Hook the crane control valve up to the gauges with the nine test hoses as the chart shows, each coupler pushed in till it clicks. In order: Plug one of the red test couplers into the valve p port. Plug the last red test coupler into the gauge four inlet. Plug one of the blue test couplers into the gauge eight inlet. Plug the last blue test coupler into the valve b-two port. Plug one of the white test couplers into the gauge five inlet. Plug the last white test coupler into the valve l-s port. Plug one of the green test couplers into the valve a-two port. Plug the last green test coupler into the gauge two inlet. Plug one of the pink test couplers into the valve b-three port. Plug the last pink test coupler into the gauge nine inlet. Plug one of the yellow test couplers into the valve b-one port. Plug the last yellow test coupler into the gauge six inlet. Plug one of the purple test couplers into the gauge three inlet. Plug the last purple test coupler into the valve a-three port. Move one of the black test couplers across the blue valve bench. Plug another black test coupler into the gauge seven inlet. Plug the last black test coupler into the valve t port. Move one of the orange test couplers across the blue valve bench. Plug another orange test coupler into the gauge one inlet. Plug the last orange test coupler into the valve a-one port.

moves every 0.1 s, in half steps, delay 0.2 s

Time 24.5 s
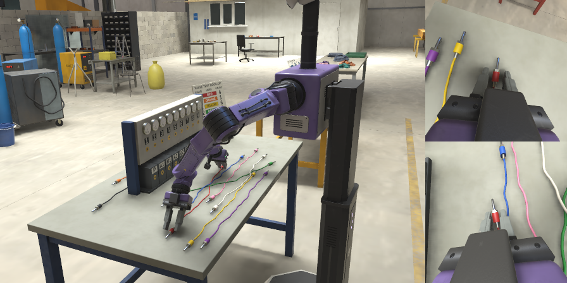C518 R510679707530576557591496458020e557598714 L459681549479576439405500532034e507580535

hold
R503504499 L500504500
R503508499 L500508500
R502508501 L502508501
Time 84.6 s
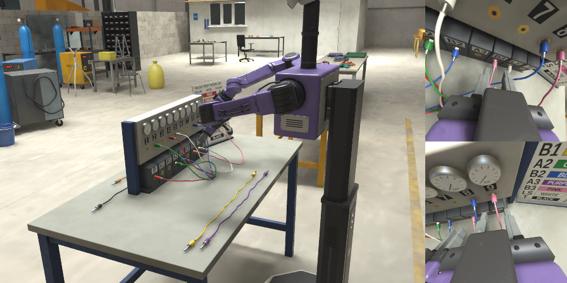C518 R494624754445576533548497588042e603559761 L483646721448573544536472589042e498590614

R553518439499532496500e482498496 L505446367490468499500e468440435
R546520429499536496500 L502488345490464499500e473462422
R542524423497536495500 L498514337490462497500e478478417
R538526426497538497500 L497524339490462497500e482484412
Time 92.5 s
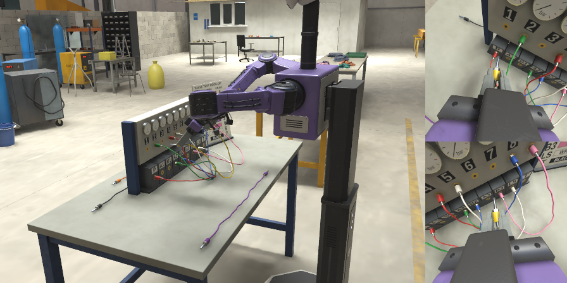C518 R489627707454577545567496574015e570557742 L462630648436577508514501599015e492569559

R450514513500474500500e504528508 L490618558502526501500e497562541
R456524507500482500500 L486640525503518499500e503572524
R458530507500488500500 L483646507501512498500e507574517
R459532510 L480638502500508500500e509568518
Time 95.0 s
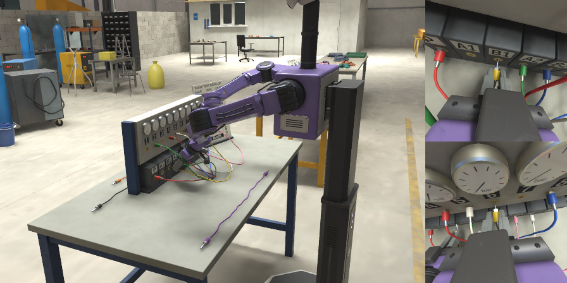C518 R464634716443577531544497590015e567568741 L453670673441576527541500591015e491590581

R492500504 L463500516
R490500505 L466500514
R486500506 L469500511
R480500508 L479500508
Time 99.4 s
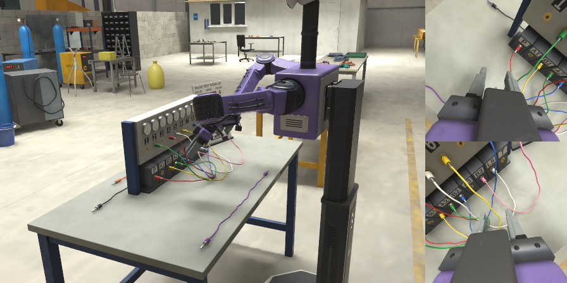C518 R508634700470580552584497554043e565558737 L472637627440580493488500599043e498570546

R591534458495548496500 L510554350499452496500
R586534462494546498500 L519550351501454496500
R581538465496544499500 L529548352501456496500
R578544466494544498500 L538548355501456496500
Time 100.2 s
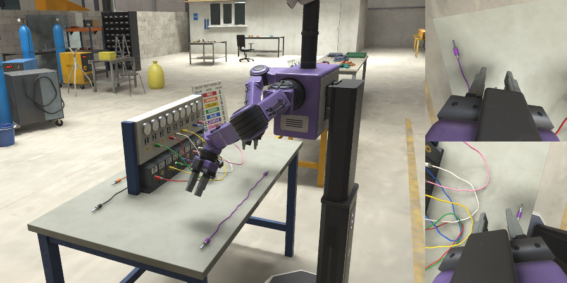C518 R543648685507584554600497493043e559573729 L479657568460584463432500573043e530575518

R560576475494540500500 L565542403503460497500
R546560481496530501500 L546538429503468497500
R527538488497518501500 L525528455503480499500
R510520495497508501500 L509516480
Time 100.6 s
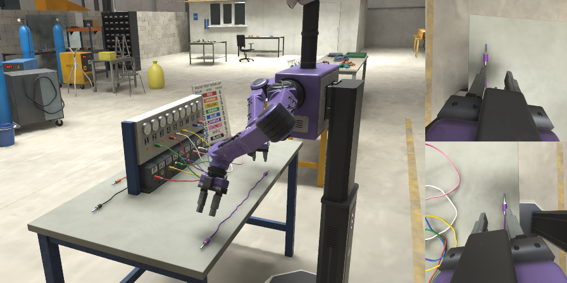C518 R555662680521586547594496466043e561589729 L491666546473586456415500552043e547573512

hold
hold
R502498501
hold
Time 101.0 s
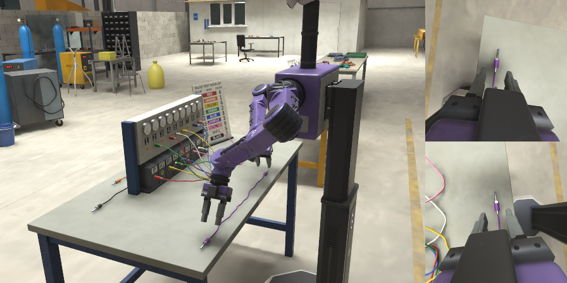C518 R559667678524587544591496459043e563595729 L494670540478586455410500544043e550573511

hold
hold
R503514509508502496491 L493512489493498502491
R509530518514504494500 L488528479486498506500
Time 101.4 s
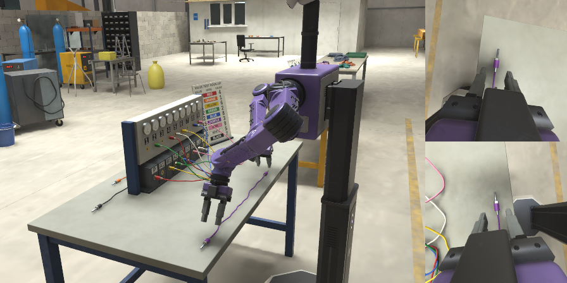C518 R559667678524587544591496459043e563595729 L494670540478586455410500544043e550573511

R512546527522506490500 L483548469478496510500
R514554530525506489500 L481556467477496512500
R510552522520506492500 L485554474482498509500
R506544513 L492544487
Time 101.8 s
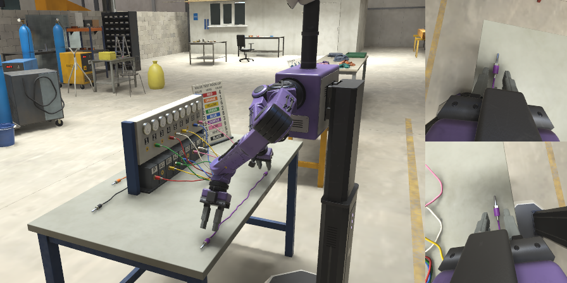C518 R560671681527583549590496457034e562596726 L493674537476582448410501543034e543574512

R503526503 L499526496
R504512501500500500500
L502500501500500500500
R500500500
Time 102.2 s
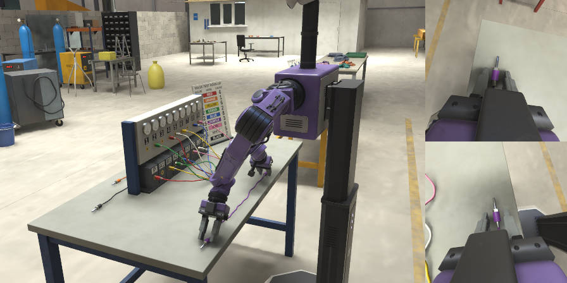C518 R561680683532577556589497454034e562600722 L490682533473577441409500542034e531576517

hold
R497500501500500500466 L499500502500500500466
R500500500 L500500500
hold
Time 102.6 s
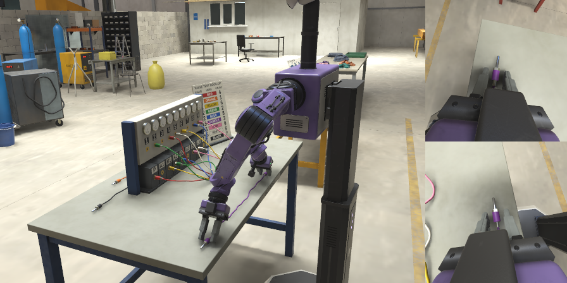C518 R562680683532577556589496454034e562600722 L491682533473576441409500542034e531576517

hold
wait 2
R498478499500494500500 L500478506500504500500
R494454498500488500500 L500452515500512500500
R475424505499478502500 L490422537500522500500
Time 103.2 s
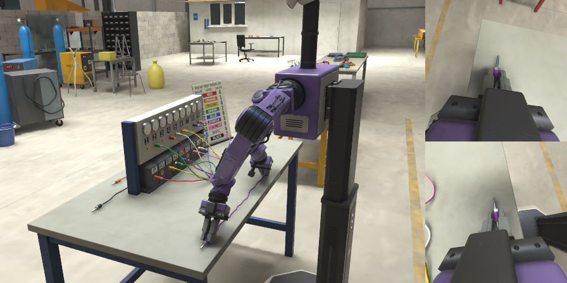C518 R562680683532577556589497454015e562601722 L491682533473576441409500542015e531576517

R456408513501470503500e474418508 L478408560500530500500
R431404530503462503500e479406514 L459406590500538500500
R415410542503460503500 L442416609500540500500
R406416550503458505500 L428426620497542501500
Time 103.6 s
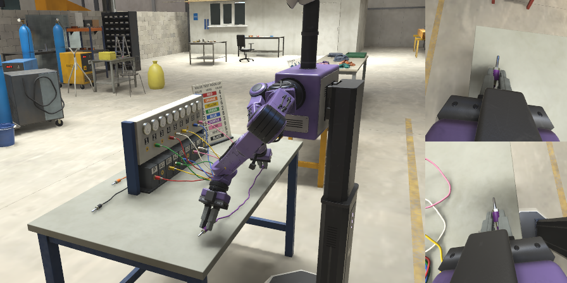C518 R558668684524577559594497465015e558591723 L489671539467577445415500552015e540574513

R406418550501458504500 L421430622499542502500
R409418548500458506500 L425428621500542500500
R413420548500460506500 L432424621500540500500
R415426548499458508500 L443424625500542500500
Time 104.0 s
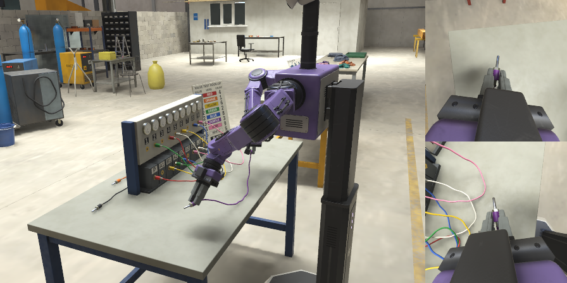C518 R541653692506577564600500490015e557573727 L477657560454576455431500572015e533575516

R415432548499456508500 L451426631500542500500
R417442549499456508500e545460548 L465432640502544501500
R420450548499454510500 L480440647502546501500
R424462547497454510500 L491454653502548501500
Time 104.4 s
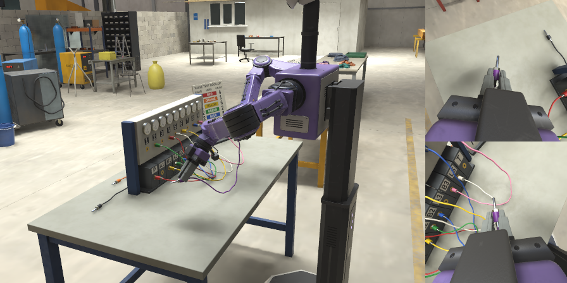C518 R525639700486577562598504517015e563559734 L466643583444577468452501587015e520574523

R428470546494452511500 L496464656500548500500e421486582
R433478544494452511500 L493474658500546500500
R433482544492452512500 L491480657503546499500
R434482542493454510500 L489482658503546499500
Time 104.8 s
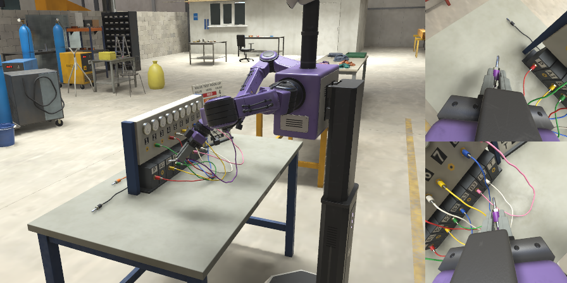C518 R512632707467577555591509541015e573556744 L464634607438577484475500597015e505570536

R436482542491454510500 L489484658502546501500e453496594
R434486542491454510500 L486482660502546501500e461502597
R435500538489454509500 L486486655502546501500
R439542520489460509500 L480496632503540499500
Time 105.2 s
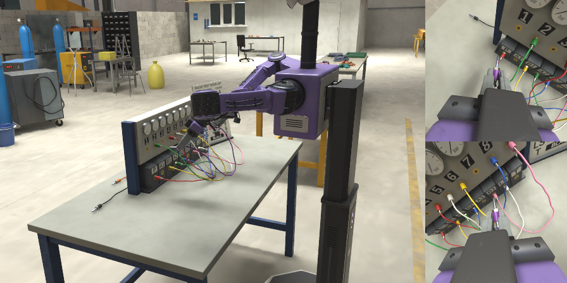C518 R498627716447576537572517568015e585558753 L462630640436577504507501600015e494568555

R446590499489466507500e496568505 L474508601502534501500
R456628480490476505500e471586491 L469520564502524501500e492510525
R462642467490482505500e464592480 L467526536502518501500e495524515
R465638459492490504500e455590469 L464530522503510499500
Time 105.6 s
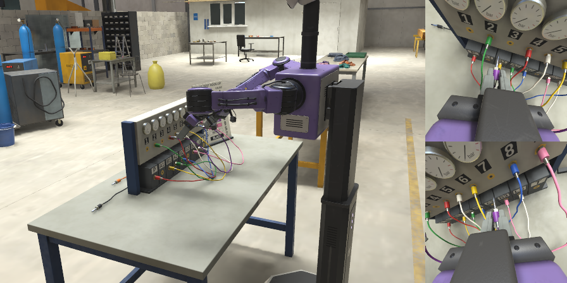C518 R487633721436575517551525582015e590565757 L460629666439577520532501595015e490569570

R465626459493494502500e452588459 L463534517500506500500
R469600467e460568462 L466530514500504500500
R474570477497498501500 L474524510
R485538487 L484514505
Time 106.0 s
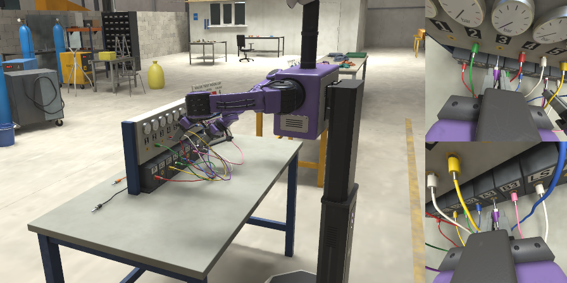C518 R480657714433574508543530585015e582581752 L454634672441577526540500592015e489573574

hold
R501504496
hold
hold
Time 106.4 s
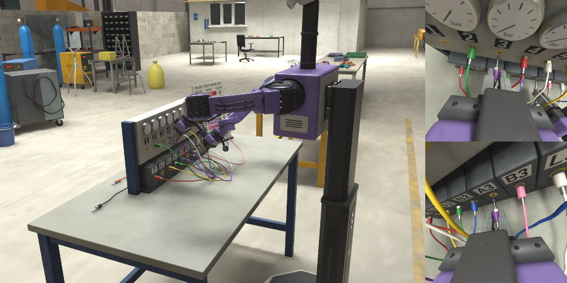C518 R476666712433573507542531585015e578588748 L450637674442577526541500591015e489575575

hold
R495502503 L493500502
R488502505 L490498505
R485502508 L485498508
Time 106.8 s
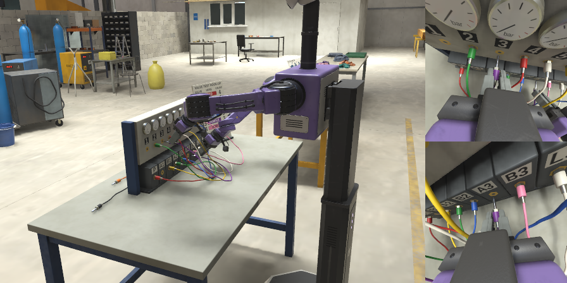C518 R476666712433574507542531585015e578588748 L450637674441577526541500591015e489575575

R483500507 L484500510
R484500510 L483500507
R485500508 L484500505
R490500505 L489500503500500500500
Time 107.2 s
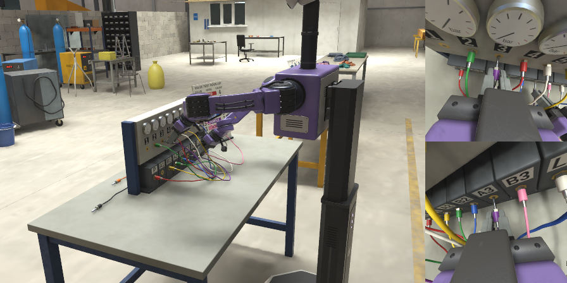C518 R474667713433574507542531585015e576588747 L448637675442577526541500591015e489575577

hold
hold
R497500501 L484500505
R495500503 L471500512
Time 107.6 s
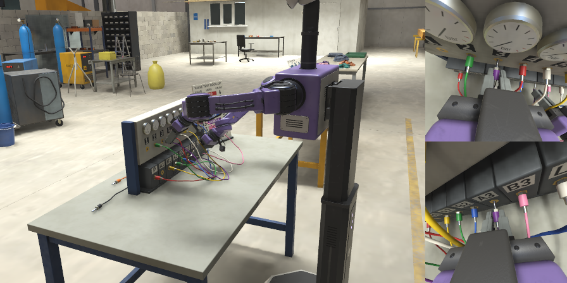C518 R472667714432573506542531585015e575588746 L446637676442577527542500591015e489575578

L462500515
R492500504 L463500516
R490500505 L464498514
R486502506 L472500510
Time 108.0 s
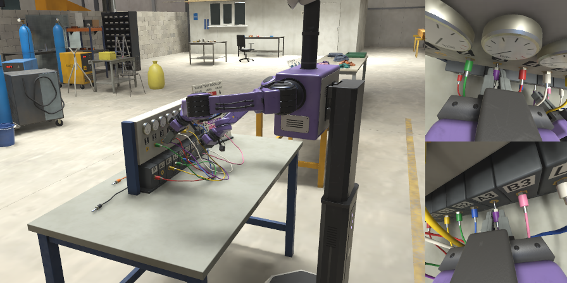C518 R472667714433574506542531585015e575588745 L444637677443578526541500591015e489575580

R480502508
R471502512
R466502514 L486500504
R466500514 L491500501
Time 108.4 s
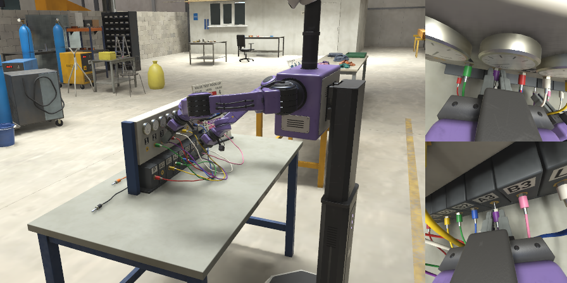C518 R471667714433574506542531585015e574587745 L441637678443578526541500591015e489575581

R467500517 L493500502
R475500513 L496500501
R482500509
R484500510501502503500
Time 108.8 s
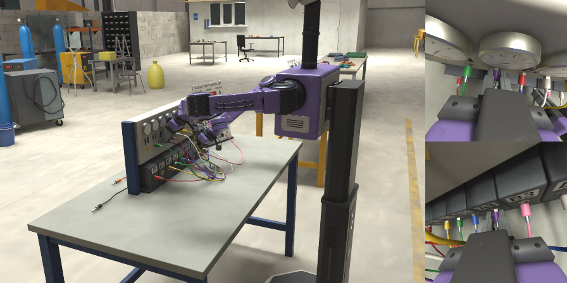C518 R468667715433574506542531585015e572587743 L441637678442577526541500591015e489575581

R489500507
R494500504 L496500501
R499500502 L499500497
R503500499e509510505 L501500496
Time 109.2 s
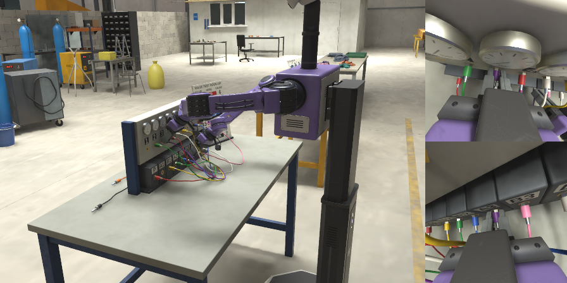C518 R467667716434575506542531585015e572586743 L441637678442577526541500591015e489575581

R504502499
hold
L501500496
hold
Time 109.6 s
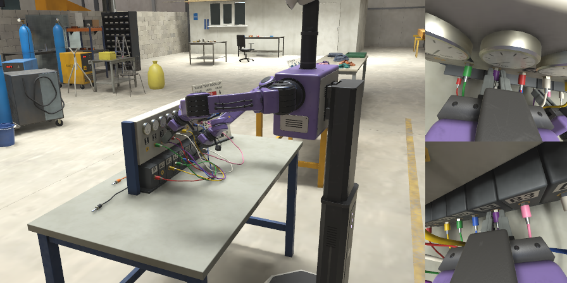C518 R467667716433574506542531585015e573588744 L441637678442577527542500591015e489575580

hold
L501500496500498500514
L501500496500498500511
hold
L503500499
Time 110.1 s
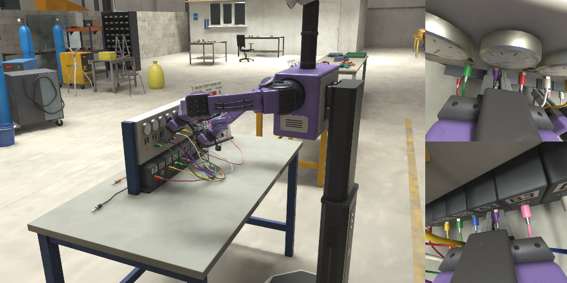C518 R467667716432573506542531585015e573588744 L441637678442577527541500591028e489575580

L509502497
L524508491
L534512486
R505500497 L537514484
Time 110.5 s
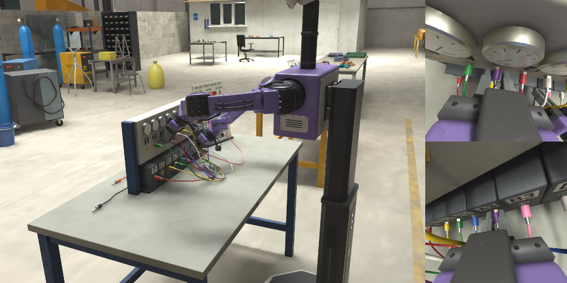C518 R467667716432573507542531585015e573588744 L442637677442577527541500591026e489575580

L529512488
hold
L507502498
hold
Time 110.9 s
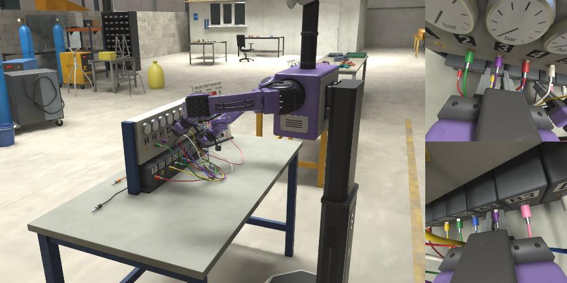C518 R467667716432573507542531585015e573588744 L448640675442577527541500591026e489575577

hold
L503498499500500500474
Le501506498
hold
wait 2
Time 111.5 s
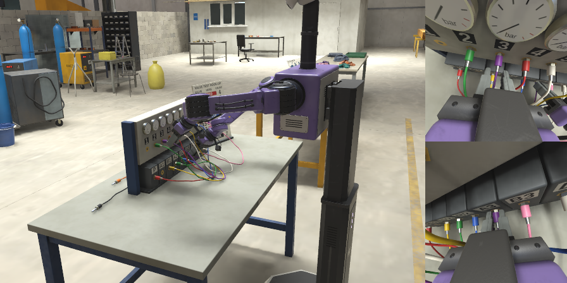C518 R467667716432573507542531585015e573588744 L448640675442577526541500591026e489575577

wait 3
L500500500
L497500501
L491500503
L479500508
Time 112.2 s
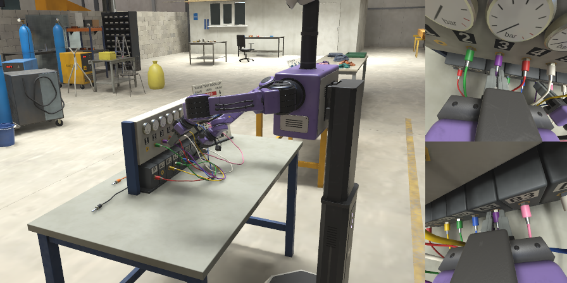C518 R467667716432573507542531585015e573588744 L448640675442577526541500591006e489576577

L474498510
R503502497 L472498510
L477500507
hold
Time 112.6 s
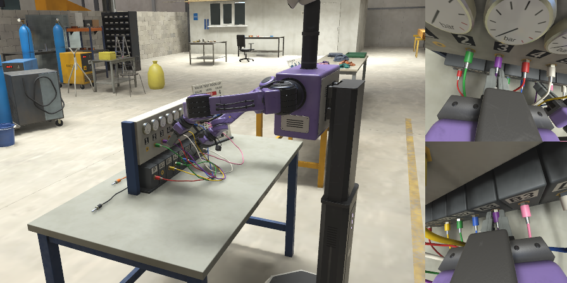C518 R467667716432573507542531585015e573588743 L447640675443577526541500591008e489576578

L484498503
L489498501
L494500498
L499500497
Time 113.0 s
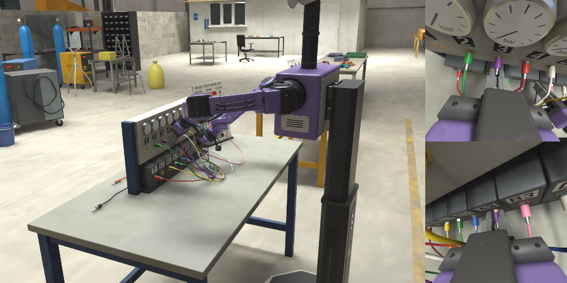C518 R467667716432573507543531585015e573588743 L447640675443578526541500591007e489576578

L501500498
hold
hold
R503502499501500498515 L501500498499498502521
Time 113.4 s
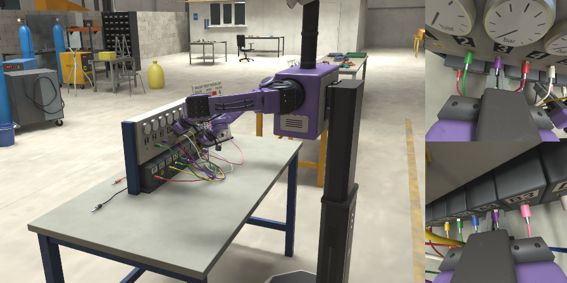C518 R467667716432573507542531585015e573588744 L447640675442577527541500591007e489576578

R503502499501500498514
hold
hold
R502498501 L502496501
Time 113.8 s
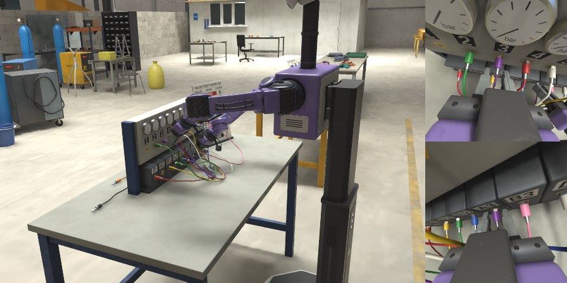C518 R467667716433574507543531585029e573588744 L447640675441576526540500591028e489576578

R518484502 L509480499
R537464503 L517458493
R560430509 L528436486e501474477
R575404514503502499500 L538426479500496500500
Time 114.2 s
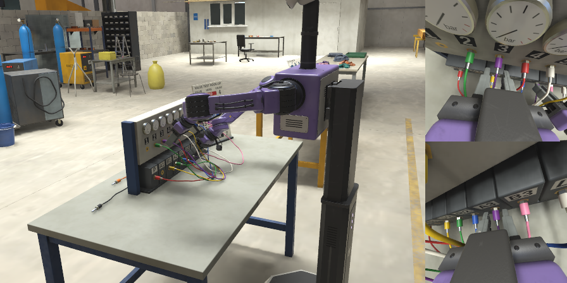C518 R469666716433574507543531585029e573587744 L448638675441576526540500592028e489575577

R571376521505504497500e565418552 L545446472500492500500
R561362526506508496514e564412542 L546474467500486500514
R559360532506510494500e567414534 L542496455497478495500
R571372535507512490500e571418527 L534502440494470486500
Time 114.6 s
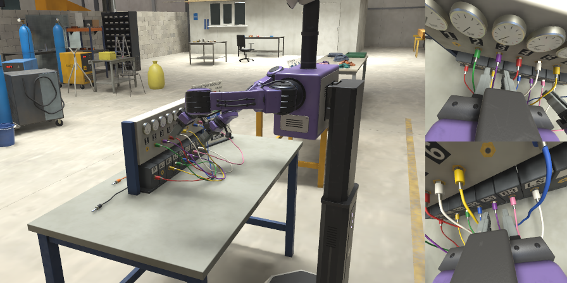C518 R481647718433574509544529585029e584576754 L454627671440576525538500593028e489570573

R600406543505516485500 L517500413490458472500
R626440547502522482500 L502496389490448459500
R642470548499524479500 L486492374491440451500
R645484547499526479500 L480492367494438446500
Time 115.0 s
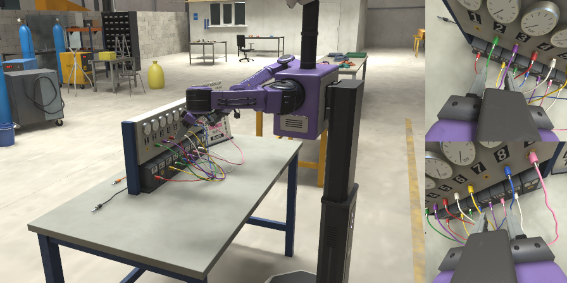C518 R496627725439577517553523582043e597562759 L459627658445583510518500598042e490567569

R643494546497526476500 L476494366499438445500e521502433
R637496550495526477500e621520501 L476494364505438445500e528510431
R621498560493526477500e617536496 L477496362510438444500
R610500571493528477500 L478494360515436446500
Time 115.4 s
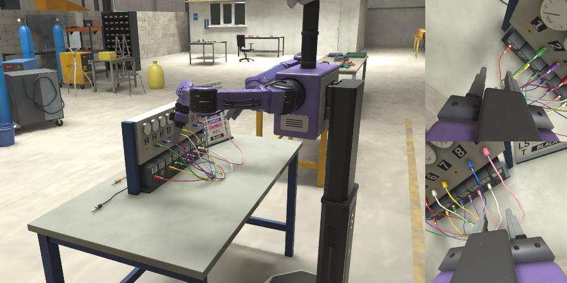C518 R522624734453585525567517572043e618559763 L455626634475596493481503598042e493565558

R605496580493528477500 L477492362519436447500
R610498584492528479500 L477496362524436451500
R620496583490528480500 L476496364529438455500
R632494580490528480500 L476494364532438458500
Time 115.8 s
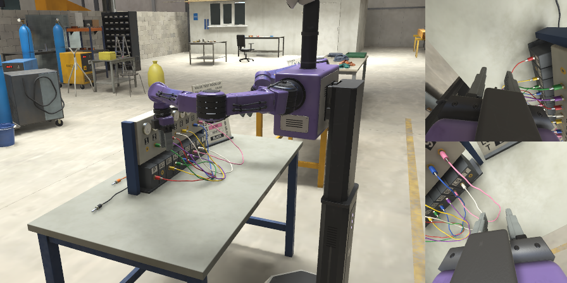C518 R542623747468591527580510559043e639566761 L451626608510599500446506584042e500567544

R643492571490526480500 L478494367536440461500
R648492562490526480500 L478496371539440464500
R648492550487528481500 L480498378544440468500
R643488540485528482500 L481498383547440471500
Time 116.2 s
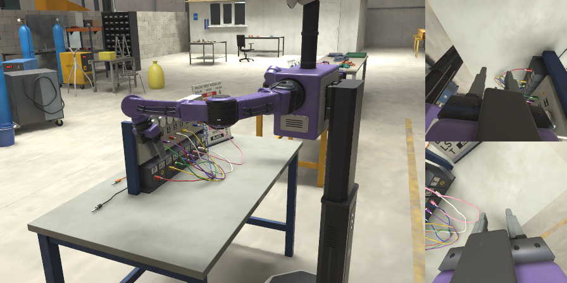C518 R565622761482595524589505545043e660580751 L447625584531591529420509559042e507569534

R635488525482526484500 L482496391552440477500
R629488512482526484500 L484496398552442481500
R617488502482524484500e549480440 L488494408553444486500
R603488493483524486500e546466443 L489494417549450491500
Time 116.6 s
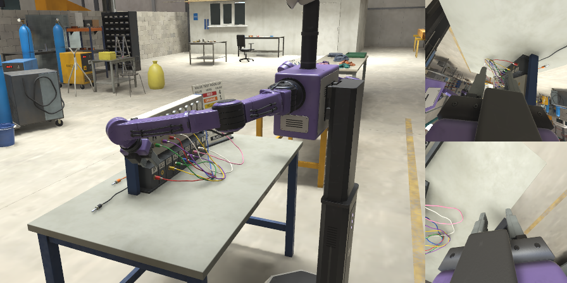C518 R591621768494599516595500530043e675588736 L444625563527570565405511528042e513572529

R578492479487518489500e540460448 L492496434539460496500
R555498467492512493500e530466453 L495496456528472498500
R530500472496506494500e521478469 L497498478
Re508488488
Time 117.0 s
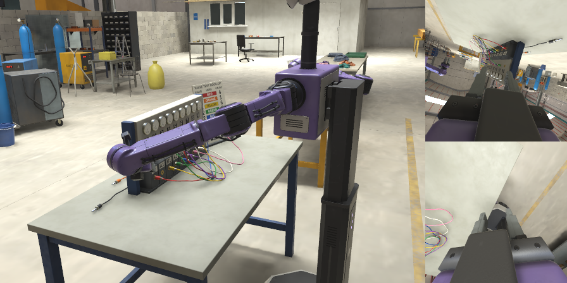C518 R608619766503600507598496518043e683584725 L442624548508547588401513502042e516574526

hold
L501500504500500500500
hold
hold
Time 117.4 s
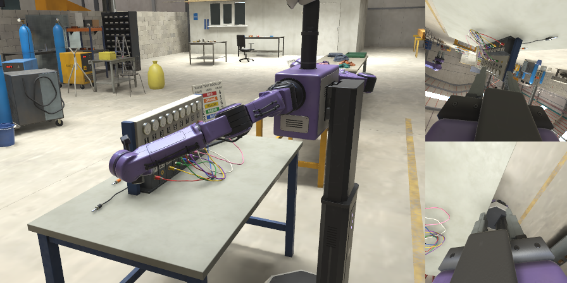C518 R611619763505600506599495516043e686581721 L442624547505543590401513499042e516575526

hold
B501500500
B508500498
B520500494
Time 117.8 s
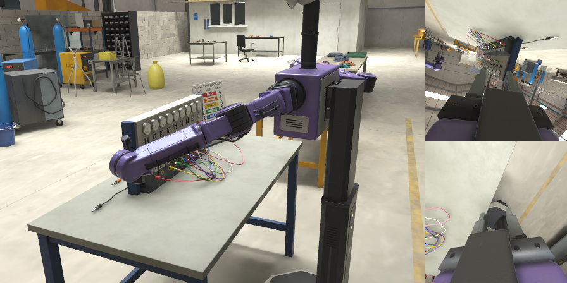C518 R611619763505600506599494516043e686581721 L442624547504543590401513499042e517575526

R497502503 B535500491
B548500489
B557500487
L492504504 B562499484
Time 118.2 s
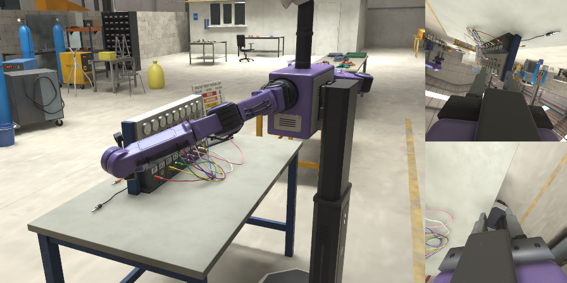C518 R606619767504600506599495514043e681581723 L433623555506543590401512501042e508575531

B564499483
B561499484
B554500487
B544500488
